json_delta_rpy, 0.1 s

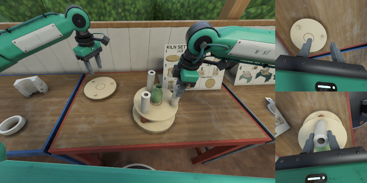R 446 -152 1033, 0 0 -100, -100 9 0, 35. L 554 238 1054, 0 0 -100, -93 36 0, 50. Base. Camera 135 5 1346, 68 4 -73, 6 -100 0

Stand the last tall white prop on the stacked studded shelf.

{"right": {"position": {"x": 0.0, "y": 0.3, "z": -0.5}, "rotation": {"roll": 0.1, "pitch": 0.0, "yaw": 0.0}, "grip": 0.45}}
